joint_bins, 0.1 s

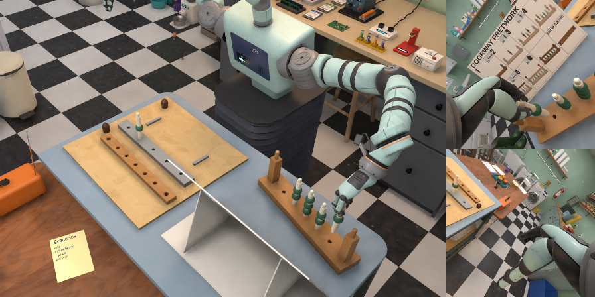R joints 54 139 -19 113 148 -74 40, 411 -374 293, 0 0 -100, 100 0 0, 81, tips 13 -10 103, 18 89 104, 3 90 105. L joints 79 117 -71 71 149 -72 -12, 448 648 170, -1 1 -100, -100 5 1, 11, tips 13 -26 105, 18 -50 106, 3 -50 105. Torso joints 159. Base. Camera 1132 942 993, -50 -53 -69, -75 66 4

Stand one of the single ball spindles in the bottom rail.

128 128 128 128 128 128 128 255 128 128 128 128 128 128 128 128 128 126 128 125 130 129 134 124 28 128 128 128 128 128 128 128 128 128 128 128 128 128
